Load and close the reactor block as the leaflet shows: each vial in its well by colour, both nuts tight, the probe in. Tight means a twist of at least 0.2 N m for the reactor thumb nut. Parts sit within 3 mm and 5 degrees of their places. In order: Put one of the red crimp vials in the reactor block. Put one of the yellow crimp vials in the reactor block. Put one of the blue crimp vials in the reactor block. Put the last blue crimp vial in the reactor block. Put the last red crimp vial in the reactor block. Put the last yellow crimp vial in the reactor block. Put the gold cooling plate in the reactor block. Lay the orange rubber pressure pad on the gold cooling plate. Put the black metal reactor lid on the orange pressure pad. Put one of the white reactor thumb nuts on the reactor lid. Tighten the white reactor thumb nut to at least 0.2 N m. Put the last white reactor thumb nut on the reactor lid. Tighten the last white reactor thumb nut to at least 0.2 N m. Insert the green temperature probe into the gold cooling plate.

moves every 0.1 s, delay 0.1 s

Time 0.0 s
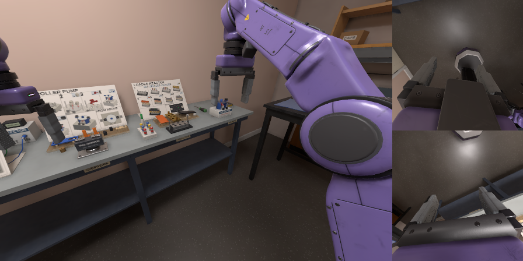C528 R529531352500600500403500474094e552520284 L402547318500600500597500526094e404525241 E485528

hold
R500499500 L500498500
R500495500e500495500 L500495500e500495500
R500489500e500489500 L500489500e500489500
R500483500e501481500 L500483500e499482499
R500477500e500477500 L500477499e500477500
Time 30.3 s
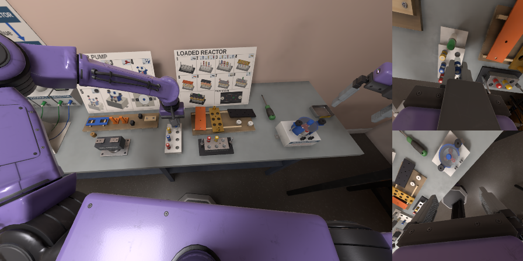C559 R624579315500600500582500443094e634549235 L479629338500600500600500505016e418531299 E505559

L539458490e524482495
L559476486e543487504
L571489484500499500500e555493509
L579498482e562498510
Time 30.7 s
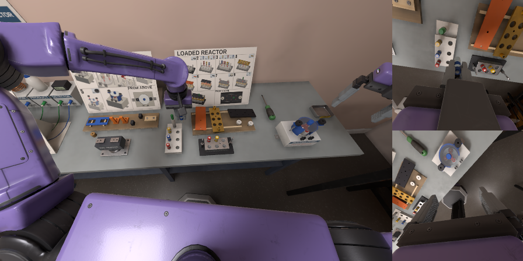C558 R624579315500600500582500443094e634549235 L493613334500600500600500505016e430523297 E505559

L580500481e564503508
L579501481e564507504
L575502482e561511501
L563510485e553514501
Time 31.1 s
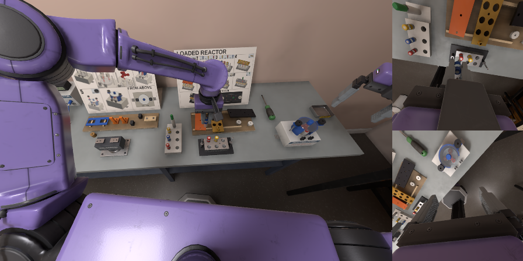C559 R624579315500600500582500443094e634549235 L520613328499600500600501506016e452525298 E505559

L548518489e542516502
L528522493e527515503
L513520497
L503512500
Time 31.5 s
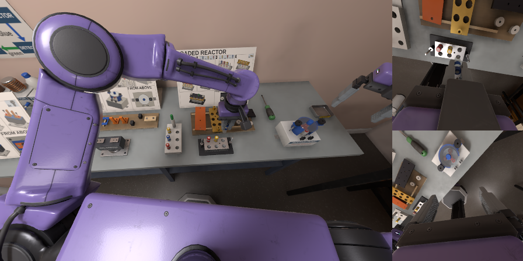C559 R623579315500600500582500443094e633549235 L535618324499600500600501506016e463530299 E505559

hold
hold
hold
L500507500
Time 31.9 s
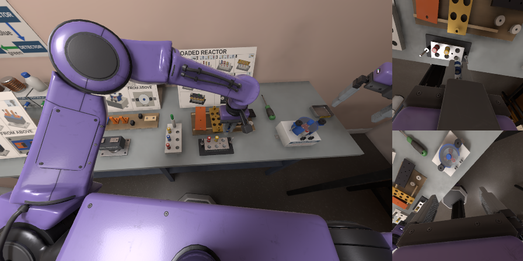C559 R624579315500600500582500442094e634549235 L536620324500600500600500506016e464530299 E505559

L500516500
L499529500
L500536501
L500534501
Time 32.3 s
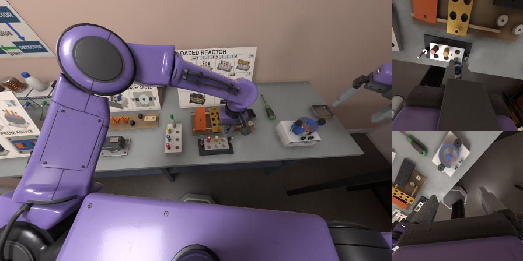C559 R624579315500600500582500443094e634549235 L536627324500600500600500506016e466534300 E505559

L500526500e506514506
L499518500e503510505
L499513499e502508504
L499512500
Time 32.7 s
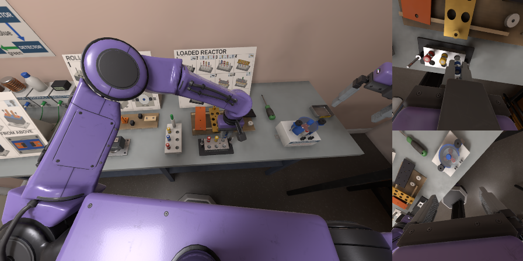C559 R624579315500600500582500443094e633549235 L536636324500600500600500506016e467538302 E505559

L500513500
L500514500
L500513500
L500508500
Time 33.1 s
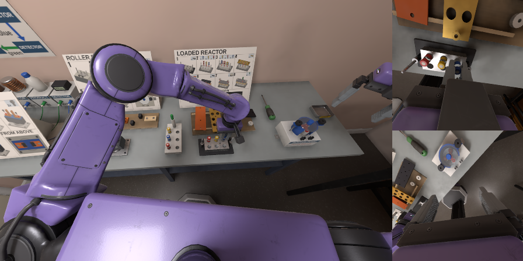C559 R624579315500600500582500443094e634549235 L536640324500600500600500506016e469540303 E505559

hold
hold
hold
L500500500500500500510
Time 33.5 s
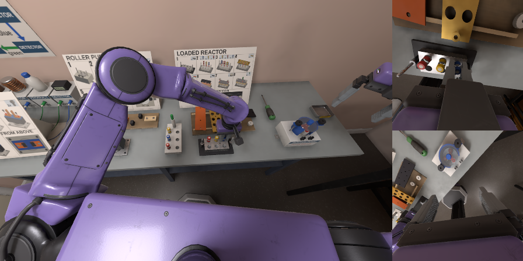C559 R624579315500600500582500443094e634549235 L536642324500600500600500506016e469540303 E505559

L500500500500500500509
hold
hold
L500496499
L500488500
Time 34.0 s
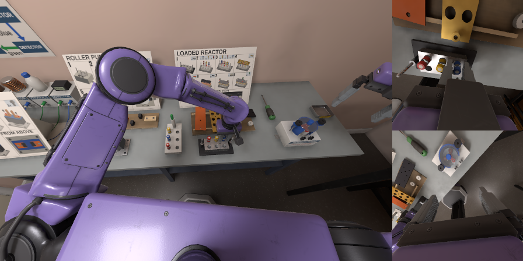C559 R624579315500600500582500443094e634549235 L536642324500600500600500506025e469540303 E505559

L499474500
L499457500e488480494
L492448500e480474493
L481445500e471471492
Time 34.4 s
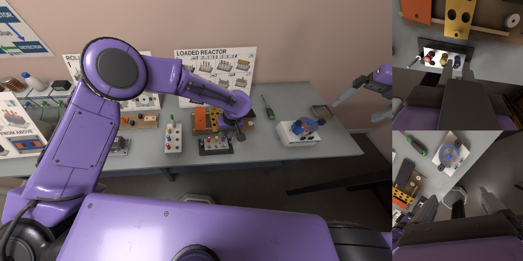C559 R624579315500600500582500443094e633549235 L536632324500600500600500506025e467536301 E505559

L462456501500500501503e460470493
L443472502e448474494
L429487502e439479494
L421496502499500500500e434484492
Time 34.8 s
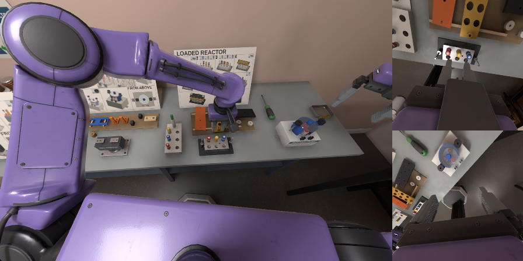C558 R624579315500600500582500443094e633549235 L519618325500600501600500506028e449525299 E505559

L419500502e433489489
L419500502e433493486
L420501501e434498482
L422500501e435502478
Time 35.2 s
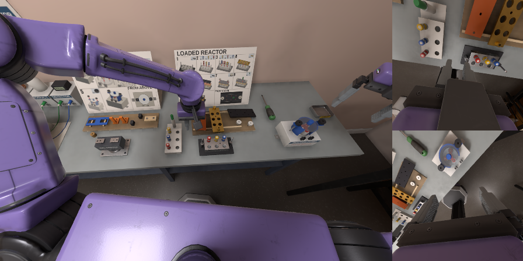C559 R624579315500600500582500443094e634549235 L492618325501600500600499506028e425521294 E505559

L430506501e444507480
L444514501e458511486
L462521501
L480522500
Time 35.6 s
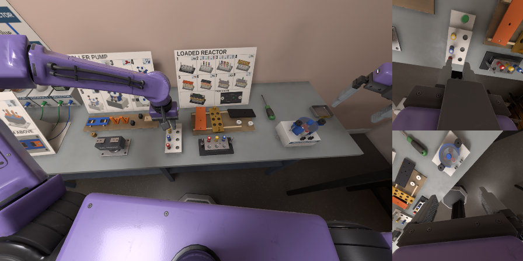C558 R624579315500600500582500443094e634549235 L472621326501600500600499506028e409524289 E505559

L492516500
L498509499500501501500
hold
hold
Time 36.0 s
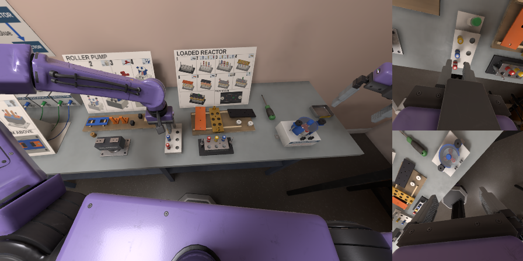C559 R624579315500600500582500443094e633549235 L469625326500600500600500506028e408526289 E505559

hold
hold
L500506501
L500514501
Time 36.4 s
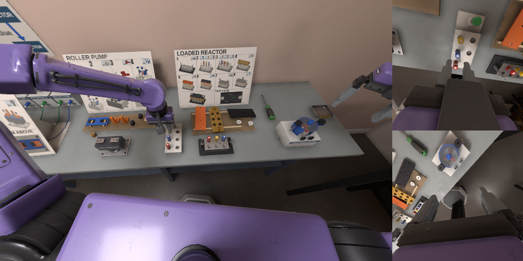C559 R624579315500600500582500443094e634549235 L469625326500600500600500505028e408526289 E505559

L500528500e505510513
L499537500e508515518
L499539500e509516518
L499534500e509514516
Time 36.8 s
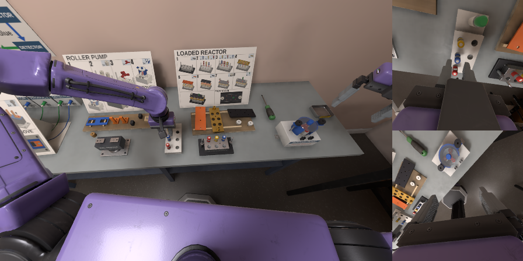C559 R624579315500600500582500443094e634549235 L469637326500600500600500505028e411530295 E505559

L500525500e507511511
L500517500
L500509500
hold
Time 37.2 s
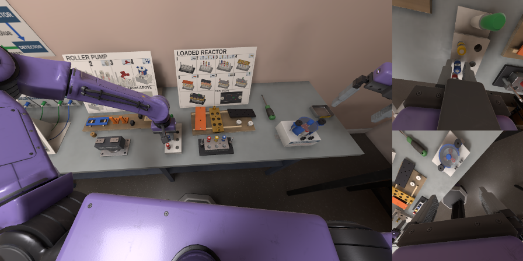C559 R624579315500600500582500442094e634549235 L469644326500600500600500505028e413533298 E505559

hold
hold
L500500500500500500484
hold
hold
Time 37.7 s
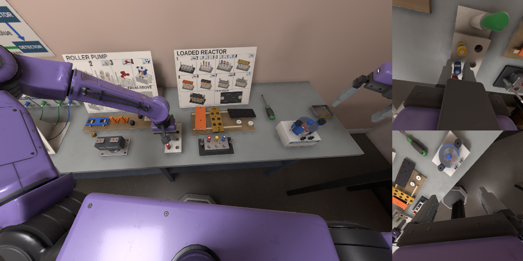C559 R624579315500600500582500443094e634549235 L469644326500600500600500505016e413533298 E505559

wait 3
L500493500
L500484500
L500470500
L500458499e488484481
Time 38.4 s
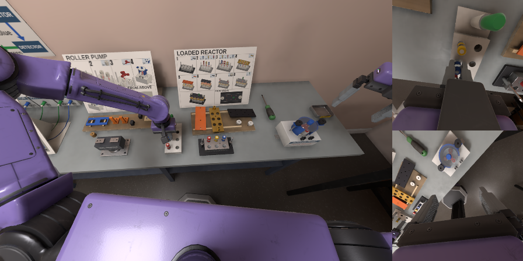C559 R624579315500600500582500443094e634549235 L469641326500600500600500505016e412531296 E505559

L501447499e486482477
L504442499e489481476
L515446496e501480482
L530453494e516480490
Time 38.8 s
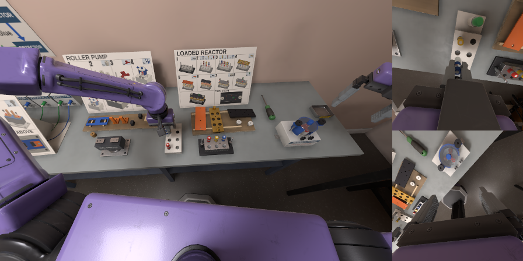C558 R624579315500600500582500443094e634549235 L469626326500600501600500505016e408526290 E505559

L549469490e534482503
L563483488e548485511
L571495485500499500500e557490516
L573499484500499499500e560494515
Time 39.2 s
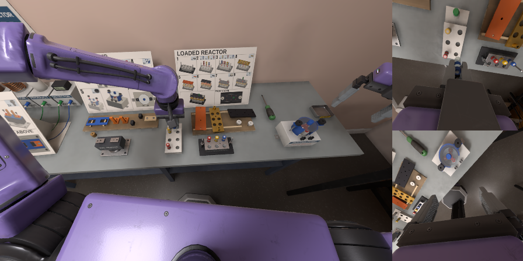C558 R624579315500600500582500443094e634549235 L483613323499600500600501505016e418519289 E505559

L572501484e559499512
L567503485e557502509
L554511488e548507509
L540519492
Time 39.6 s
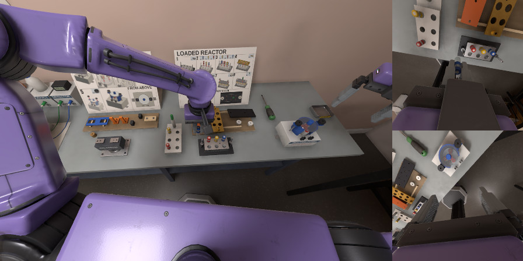C559 R624579315500600500582500443094e634549235 L510613317499600500600501506016e443518294 E505559

L523522495
L510519498
L502511500
hold
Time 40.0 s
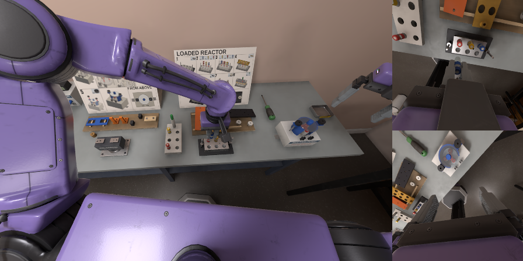C559 R623579315500600500582500443094e633549235 L518620315500600500600500506016e450521295 E505559

hold
hold
L500507500
L499516500
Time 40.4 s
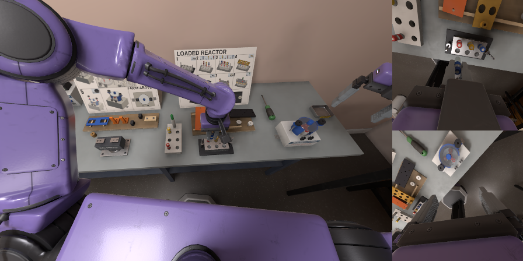C559 R624579315500600500582500443094e634549235 L518621315500600500600500506016e450521296 E505559

L499529500
L500536500e511516511
L500534501
L500527500
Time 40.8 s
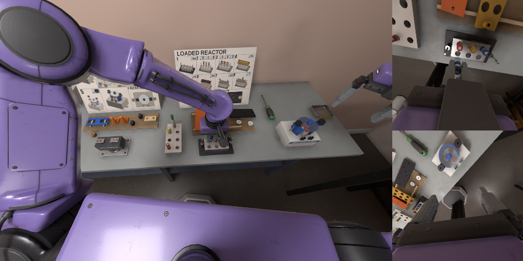C558 R624579315500600500582500443094e634549235 L518630315500600500600500506016e454526299 E505559

L499518501
L499513499
L500512499
L500513500
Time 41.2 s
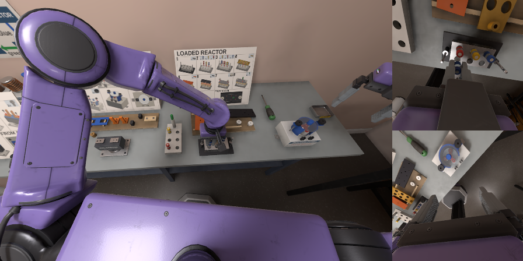C559 R624579315500600500582500443094e634549235 L518636315500600500600500506016e455528300 E505559

L500514500
L500513500
hold
L500504500
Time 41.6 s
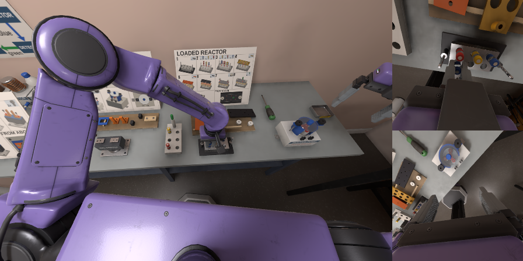C559 R624579315500600500582500443094e634549235 L518642315500600500600500506016e458530301 E505559

hold
hold
hold
L500500500500500500510
L500500500500500500509
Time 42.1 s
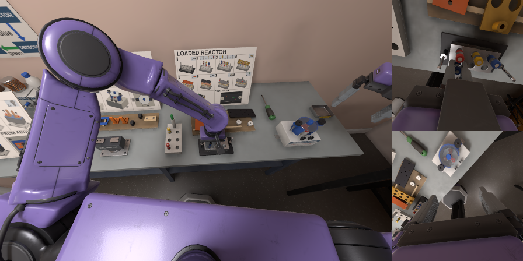C559 R624579315500600500582500443094e634549235 L518642315500600500600500506016e458530301 E505559

hold
hold
L499496500
L499489500
